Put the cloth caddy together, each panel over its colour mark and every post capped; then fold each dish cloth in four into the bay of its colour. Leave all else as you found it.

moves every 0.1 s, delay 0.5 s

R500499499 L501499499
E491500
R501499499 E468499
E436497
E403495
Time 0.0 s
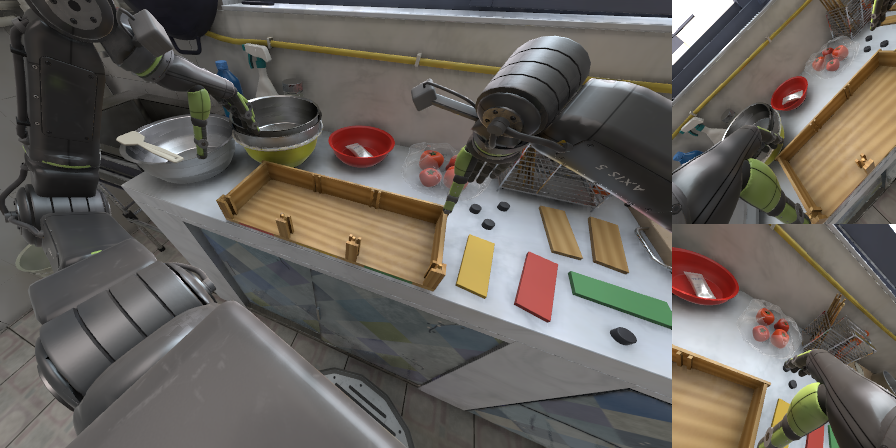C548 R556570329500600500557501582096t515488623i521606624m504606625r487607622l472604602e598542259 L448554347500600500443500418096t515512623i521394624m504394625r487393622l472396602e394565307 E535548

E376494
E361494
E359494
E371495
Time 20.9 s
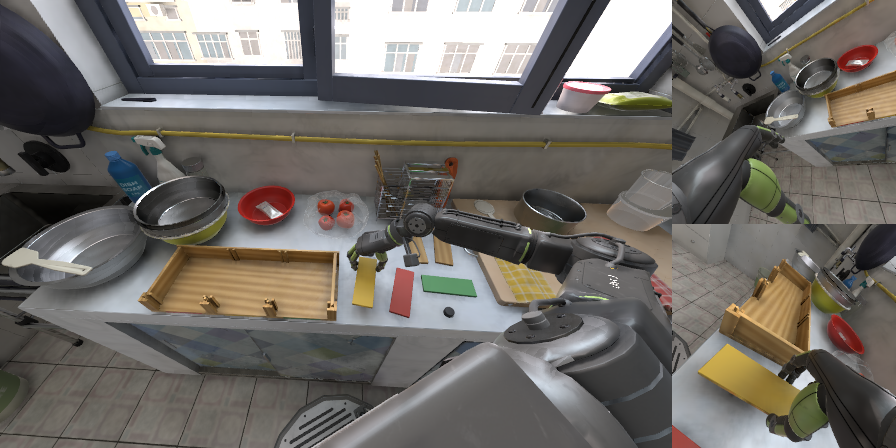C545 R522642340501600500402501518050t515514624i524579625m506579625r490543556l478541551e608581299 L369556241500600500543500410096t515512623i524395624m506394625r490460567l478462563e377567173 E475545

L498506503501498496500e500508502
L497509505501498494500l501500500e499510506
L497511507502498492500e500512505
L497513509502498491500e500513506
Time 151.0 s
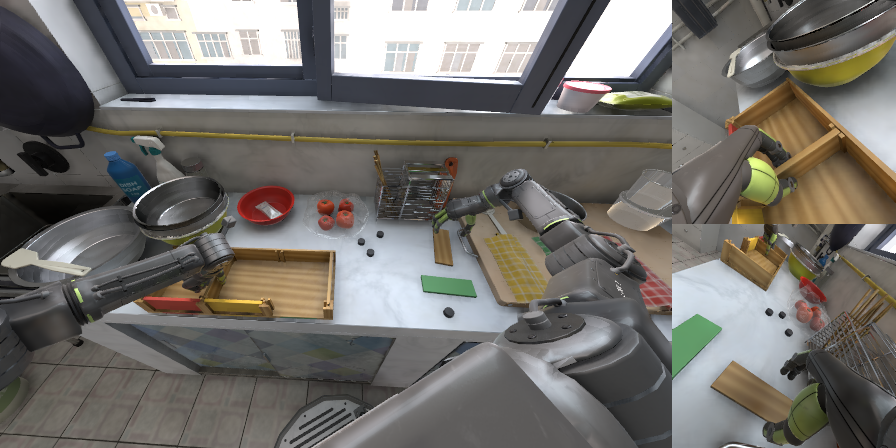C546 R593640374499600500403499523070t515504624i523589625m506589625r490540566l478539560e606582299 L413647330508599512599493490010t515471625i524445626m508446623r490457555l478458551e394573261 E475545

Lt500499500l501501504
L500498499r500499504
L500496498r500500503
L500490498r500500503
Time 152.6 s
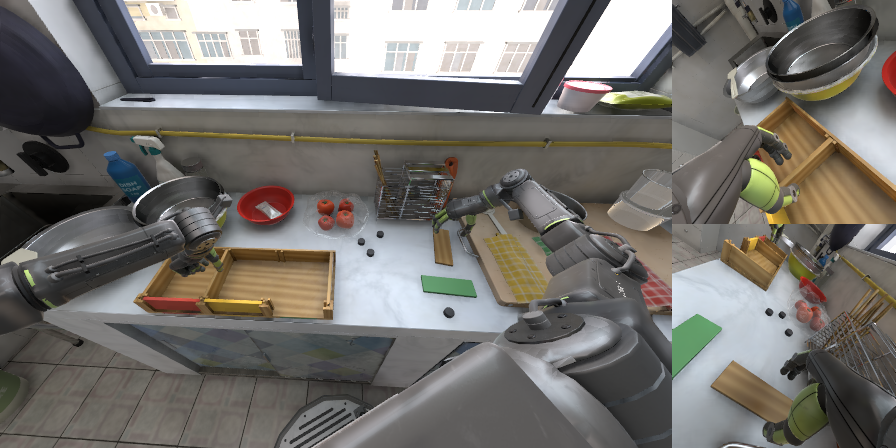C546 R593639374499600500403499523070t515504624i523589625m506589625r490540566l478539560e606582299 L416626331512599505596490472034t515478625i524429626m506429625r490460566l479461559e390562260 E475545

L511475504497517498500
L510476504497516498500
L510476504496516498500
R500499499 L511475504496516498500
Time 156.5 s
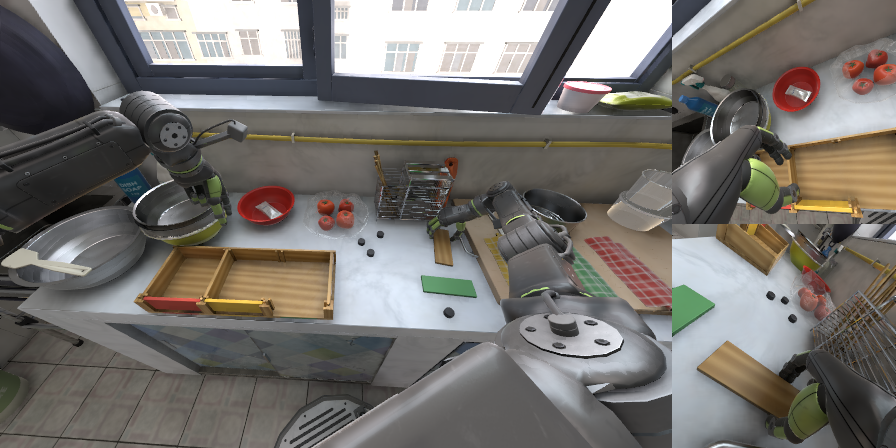C545 R593653380499600500403499523054t516512624i523581625m506582625r490540566l479539560e591586312 L435589338512595471536469412034t515478625i524429626m506429625r490460566l479461559e397543265 E475545

Rr500500497
Ri500495500r500500497l501501497
Rm500495499r500500497
Rr500500497l500500498
Rr500500497l500500498
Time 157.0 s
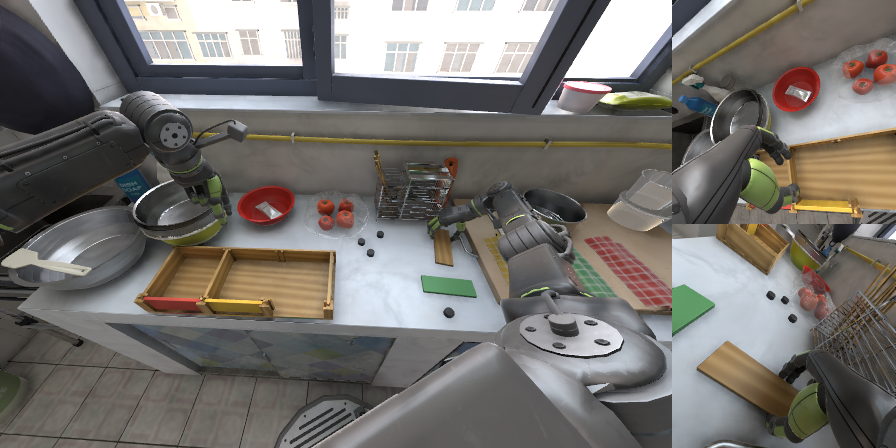C545 R594653380499600500403499523052t516513624i523580625m506580625r490540565l478539559e591586312 L435589338512595471536469412034t515478625i524429626m506429625r490460566l479461559e397543265 E475545

hold
R499499497r500501497l500501498
R499497497
R499494497
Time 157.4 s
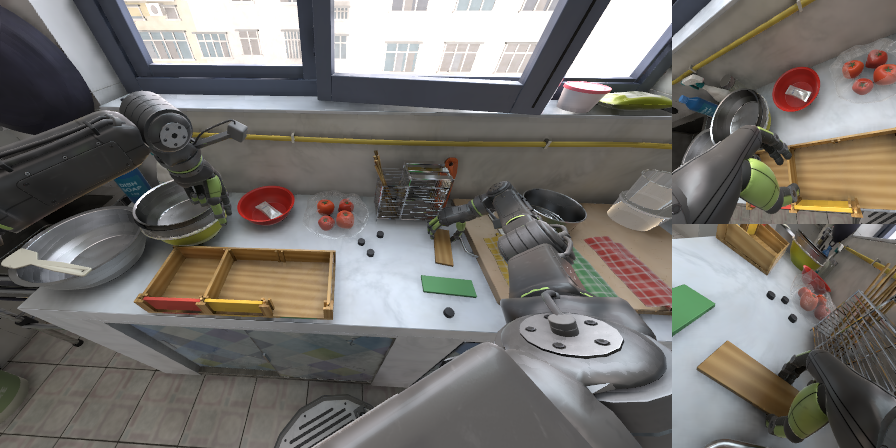C545 R594653380499600500403499523051t516513624i524579626m506580625r490540561l479540555e591586312 L435589338512595471536469412034t515478625i524429626m506429625r490460566l479461559e396543265 E475545

R499490497t500511499r499501499l500501498
R499489497
R499489498
R499491499t501511499r500502499
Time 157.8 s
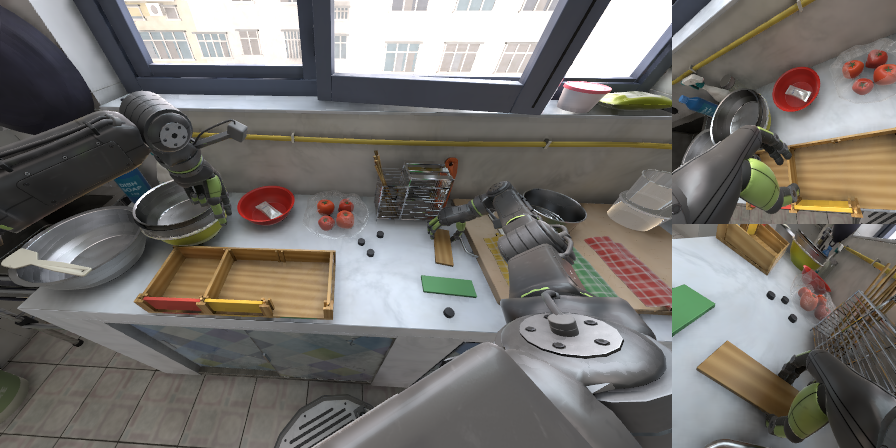C545 R594653380499600500403499523051t516513624i524579626m506580625r491541558l479540553e592586311 L435589338512595471536469412034t515478625i524429626m506429625r490460566l479461559e396543265 E475545

R499493499
hold
hold
hold
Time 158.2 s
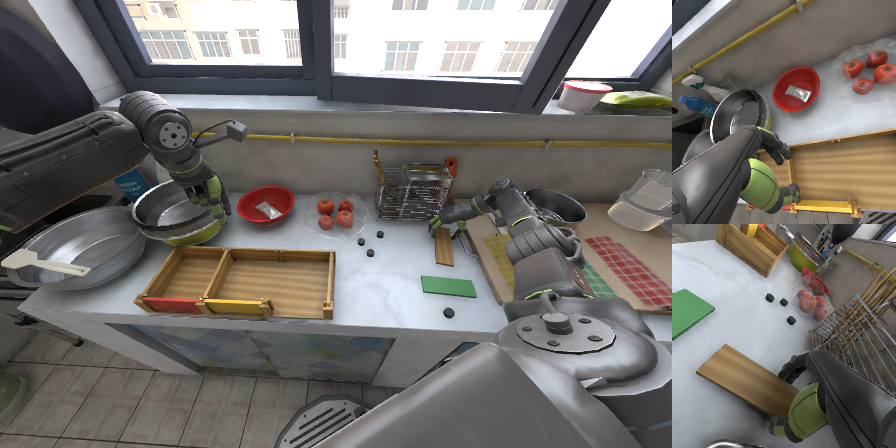C546 R593650379499600500403499523051t515514624i524579626m506580625r490542556l478542551e595586309 L435589338512595471536469412034t515478625i524429626m506429625r490460566l479461559e396543265 E475545

R498497496
R497495495
R496493494
R494491492
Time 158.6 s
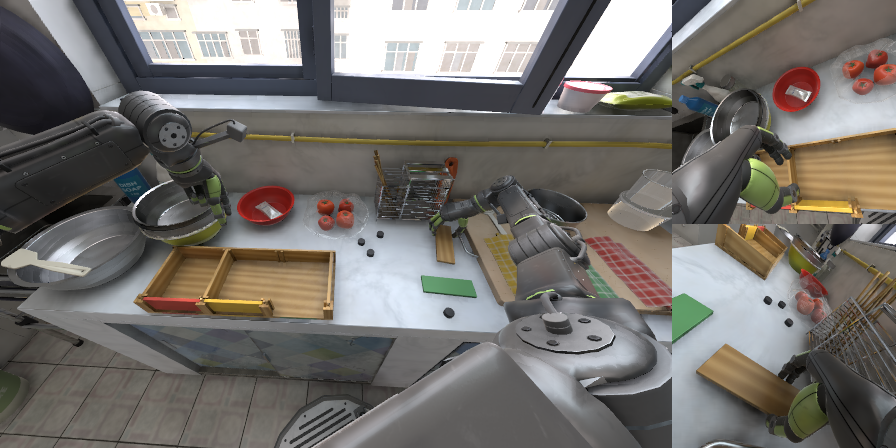C546 R593648379499600500403499523051t516514624i524579626m506580625r490543556l478542551e595585308 L435589338512595471536469412034t515478625i524429626m506429625r490460566l479461559e396543265 E475545

R491489489
R489487488
R486486487500501500500e518492483
R482486486500502500500
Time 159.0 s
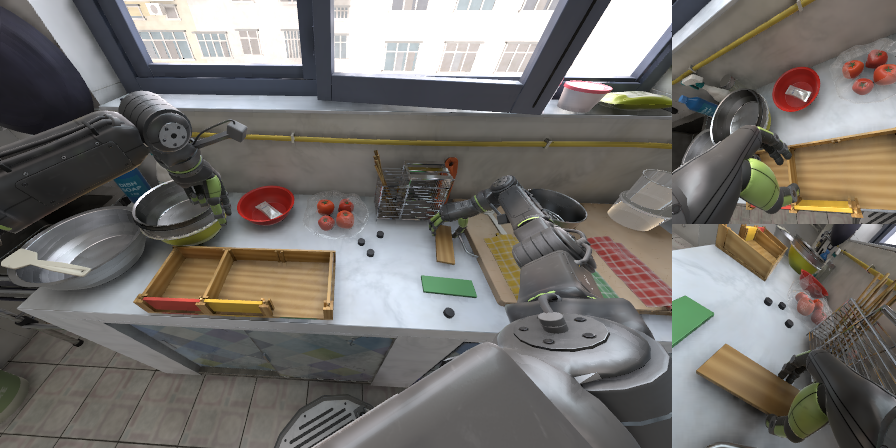C546 R593647378499600500403499523051t516514624i524579626m506580625r490543556l478542551e598586306 L435589338512595471536469412034t515478625i524429626m506429625r490460566l479461559e396543265 E475545

R479486485500503501500
R477487485500503501500
R475489485500504501500
R474491486500505501500
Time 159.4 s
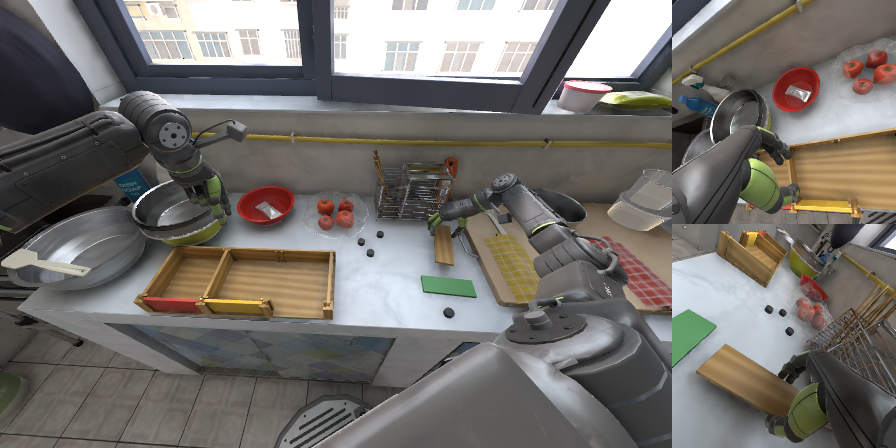C546 R588643374499600500403499524051t516514624i524579626m506580625r490543556l478542551e605584298 L435589338512595471536469412034t515478625i524429626m506429625r490460566l479461559e396543265 E475545

R473491487500505501500
R471491488500505501500
R471492489501505501500
R471494489501506501500
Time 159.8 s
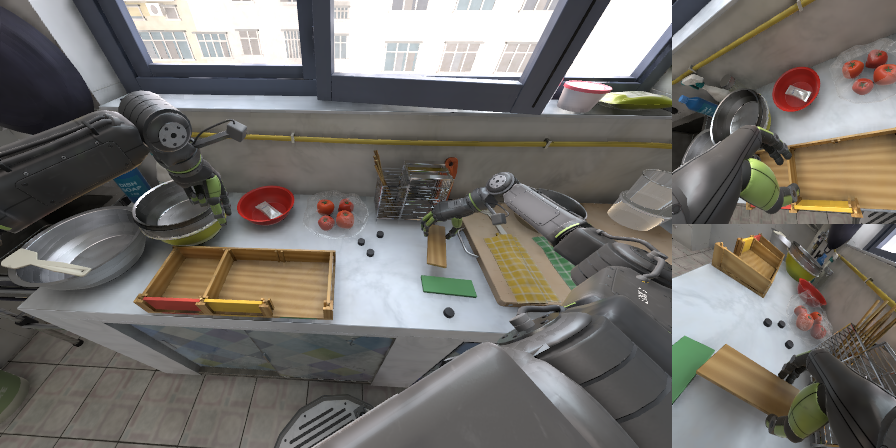C546 R578638368499600500404499529051t516514624i524579626m506580625r490543556l478542551e612578291 L435589338512595471536469412034t515478625i524429626m506429625r490460566l479461559e396543265 E475545

R470494489500506501500e502487501
R469494489500506501500
R470493489501505500500
R470493489501505501500
